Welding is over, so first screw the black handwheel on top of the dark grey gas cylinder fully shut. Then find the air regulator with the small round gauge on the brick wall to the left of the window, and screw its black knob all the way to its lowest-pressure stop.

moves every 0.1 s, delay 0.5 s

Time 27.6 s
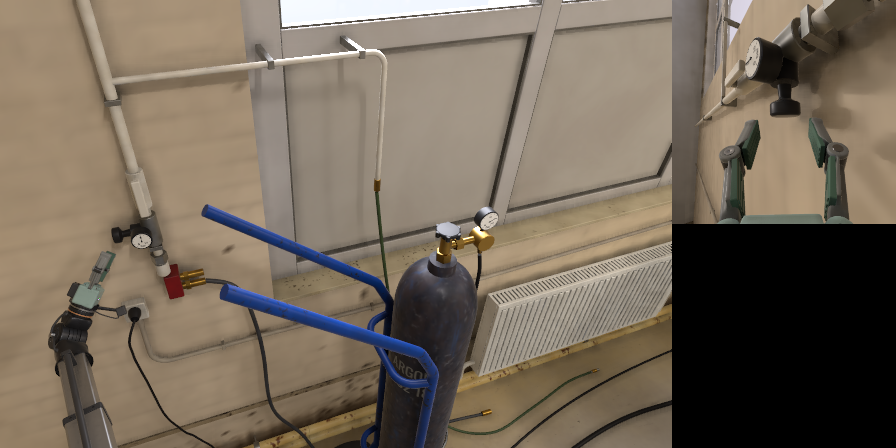C537 R347703488537435567473561574053e340739429

R506487510
R509482515
R510481517
R509484516
R507486515
R506489512
R505490510
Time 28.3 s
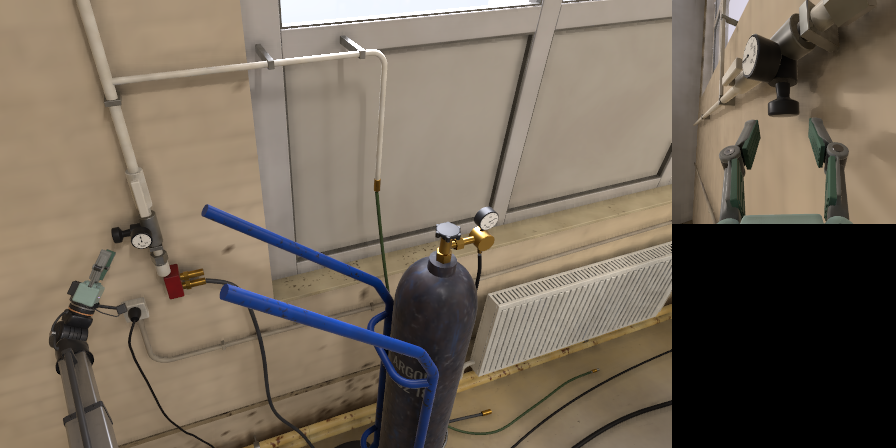C537 R348701489537435567473561574053e340738430

R505493508
R504494506
hold
hold
hold
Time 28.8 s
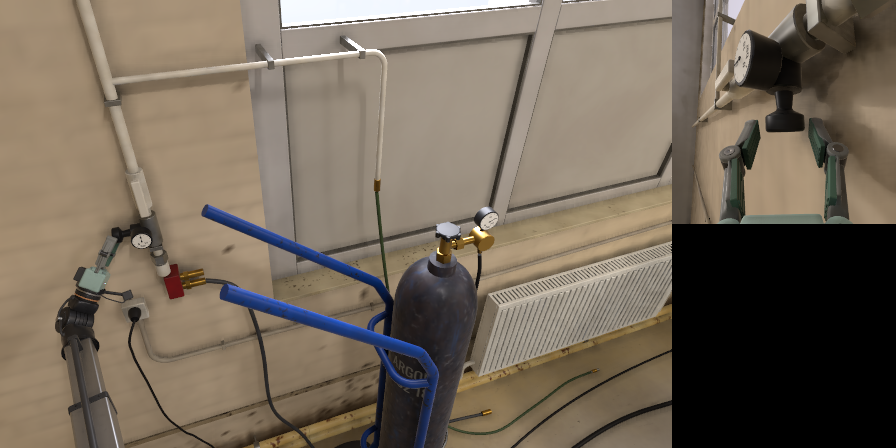C537 R351695495537435567473561574053e343732436

R499500500499500500477
hold
hold
hold
hold
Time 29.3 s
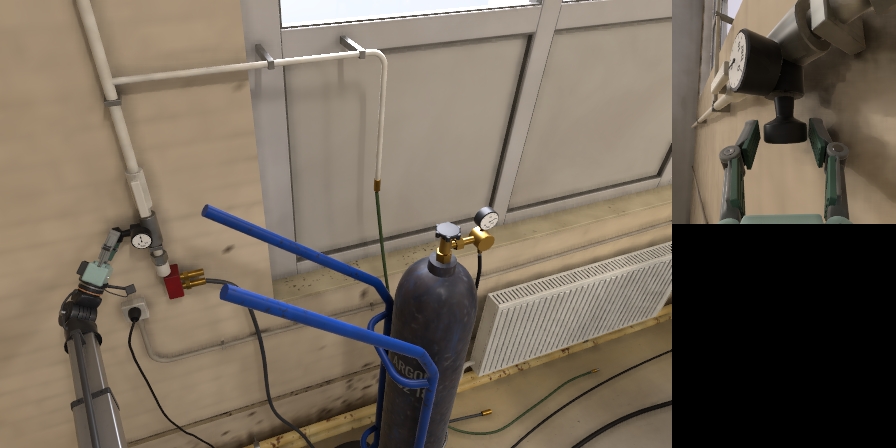C537 R353692498537435567473561574053e344730438

hold
R500499499498501499500
R500499499493501497500
R500499499487501495500
R501499499482501494500
R500499499480500492500
R500499499478500492500
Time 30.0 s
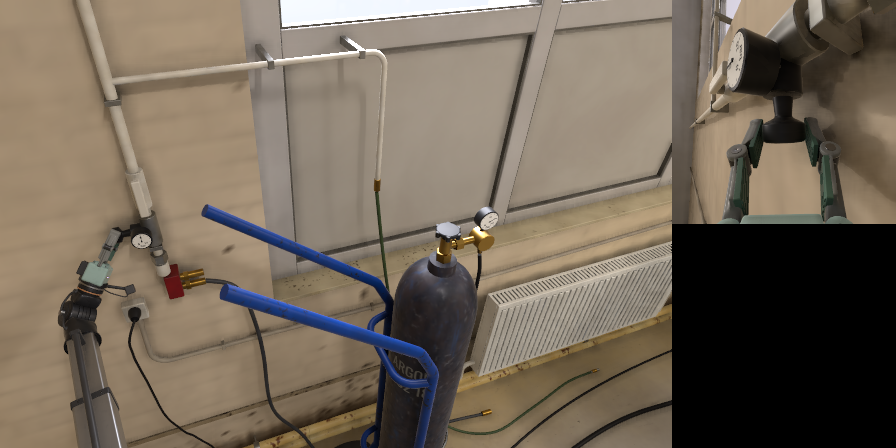C537 R352693498537436567473562574043e344730438

R500499499477500491500
R500499499476500491500
R500499499476500491500
R500499499476499491500
R500499499476499491500
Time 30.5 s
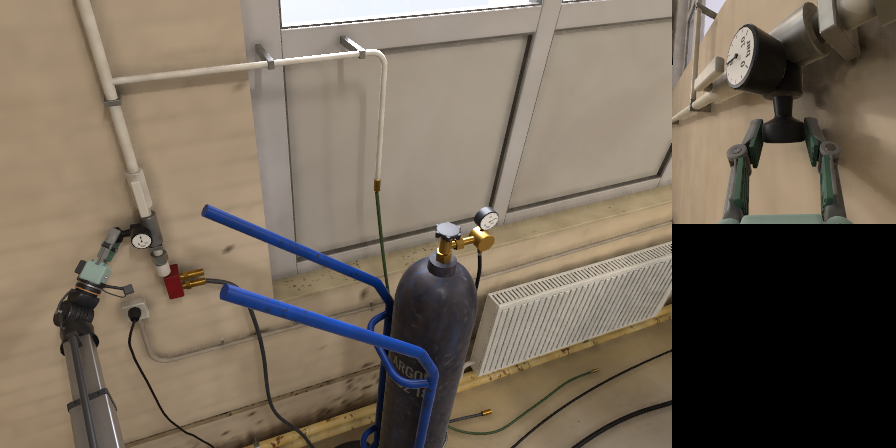C537 R352693498534446577477575562043e346724432

R500499499476499491500
R500499499476500491500
R500499499475500492500
R500499499475500492500
R500499499476500492500
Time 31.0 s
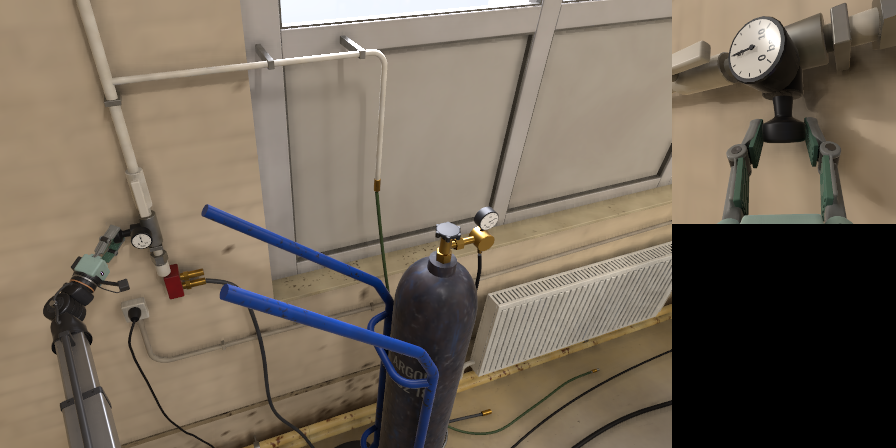C537 R352692498528473592489594531043e349710424

R500499499476500492500
R500499499476500492500
R500499499475500492500
R500499499476500492500
R500499499476500492500
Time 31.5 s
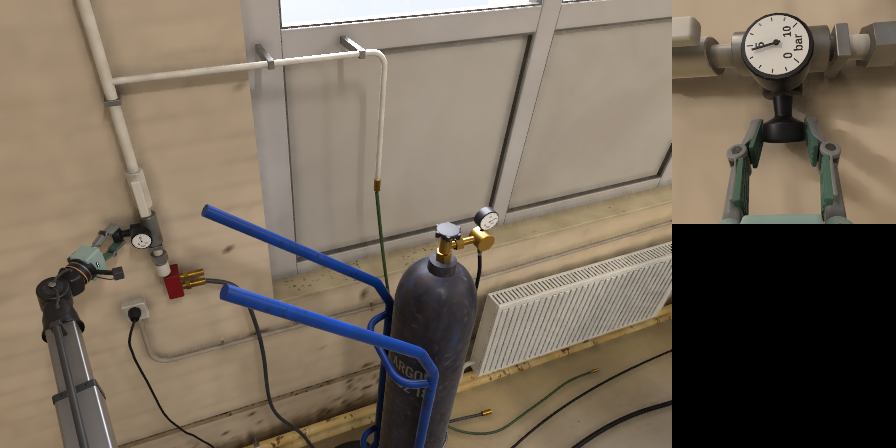C537 R352692498526499596500600501043e350698422

R500499499476501492500
R500499499475501491500
R500499499475501491500
R500499499476501492500
R500499500476501492500
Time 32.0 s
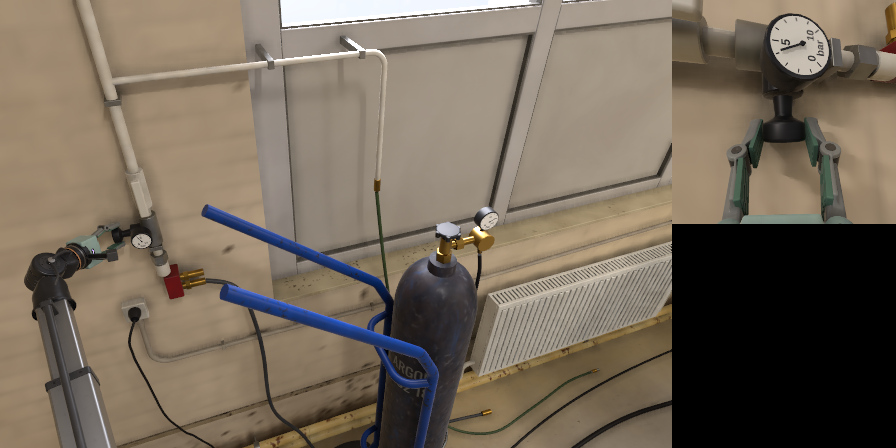C537 R352692498528531591513593465043e349681426

R500499500476501492500
R500499500476501492500
R500499500476501492500
R500499499477501492500
R500499500478501492500
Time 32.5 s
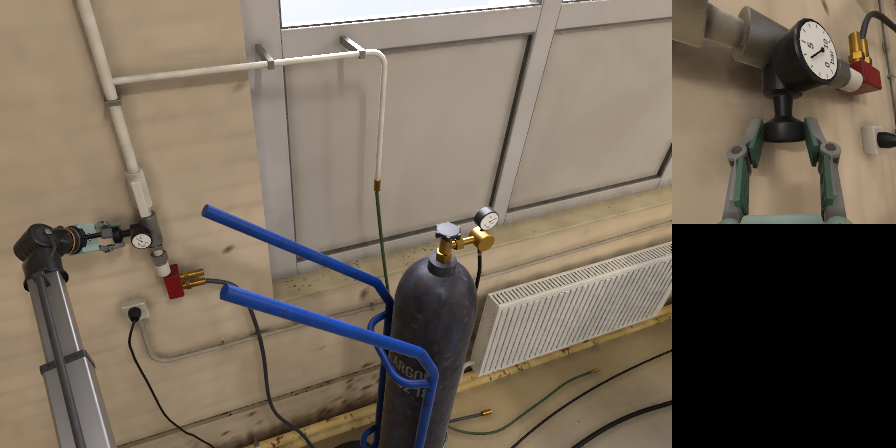C537 R352692498534556576523573436043e345668435

R500499500480501493500
R500499500483501494500
R500499500487501496500
R500499499489500496500
hold
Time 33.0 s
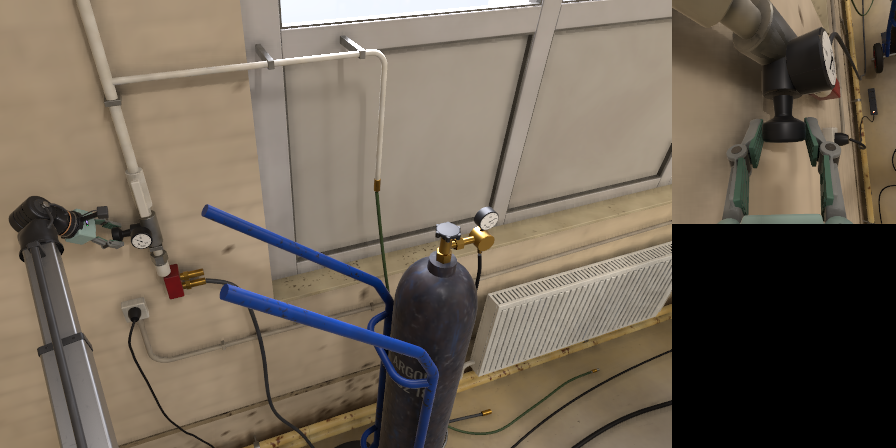C537 R352692498541573554530545416043e340659448

hold
hold
hold
R500500500498500499514
R500500500498500499507
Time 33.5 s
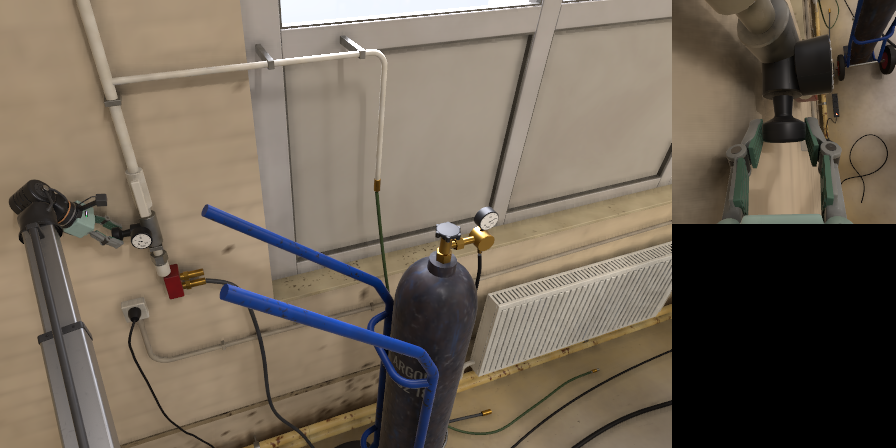C537 R352692498546579540532527409044e337656455

hold
hold
hold
R500500500
R499498498
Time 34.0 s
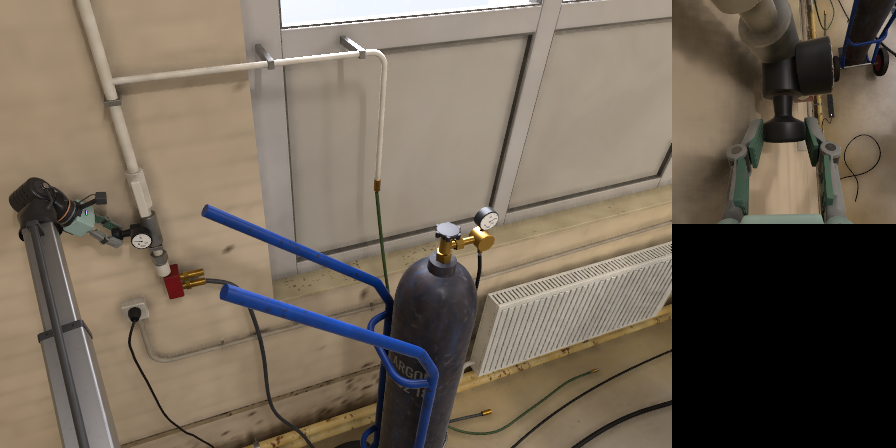C537 R352692498547579539532526409045e337656456

R496492496
R491485491
R488477485
R487472478
R489470468
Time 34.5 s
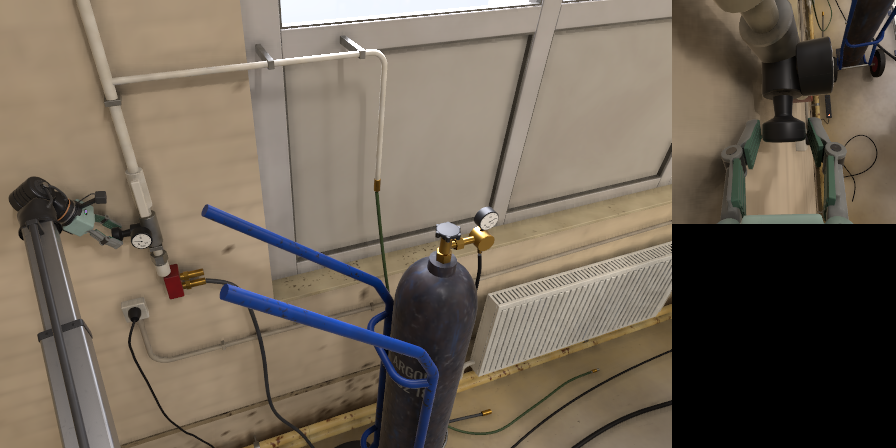C537 R352692498547580538532524409050e337656456

R492471461500500500522
R495474457
R498478459500500500540
R500483464500500500531
R501487472
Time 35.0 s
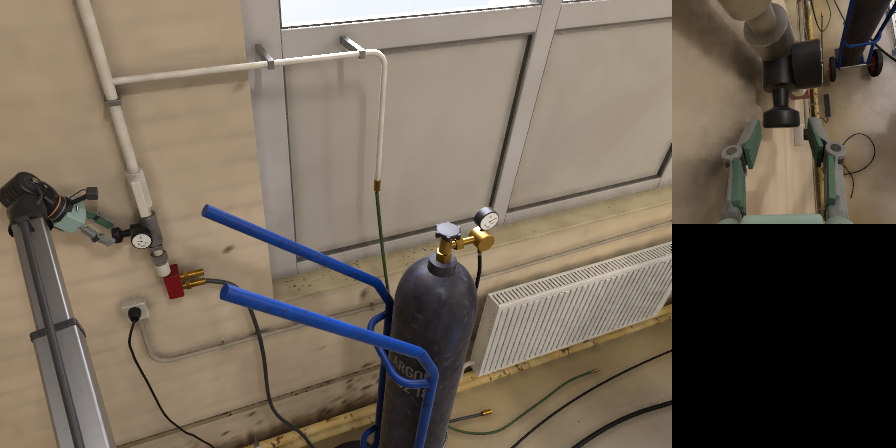C537 R349686494547580538533524409050e334650453

hold
R500497492
hold
hold
hold
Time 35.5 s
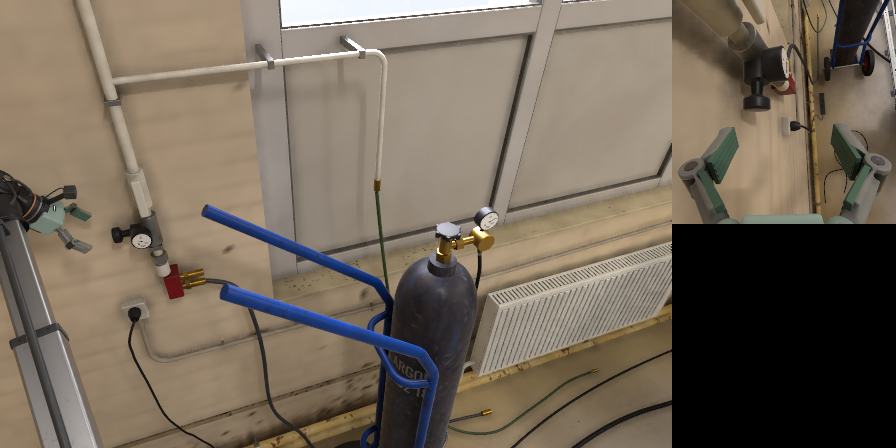C537 R347675477547580538533524409096e333641436

hold
hold
hold
hold
hold
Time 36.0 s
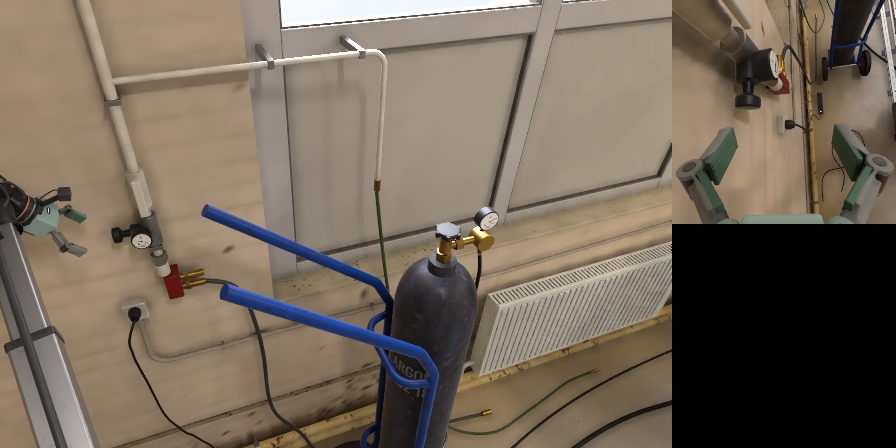C537 R347674474547580538533524409096e333640434

hold
hold
hold
hold
hold
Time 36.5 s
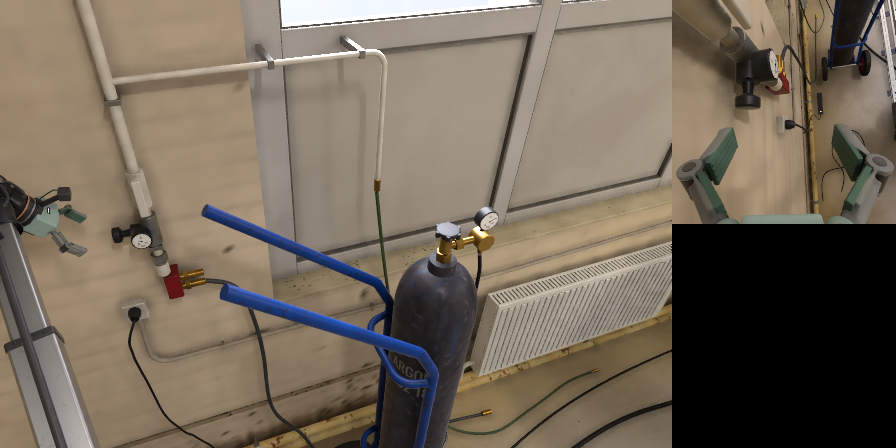C537 R347674474547580538533524409096e333640434

done
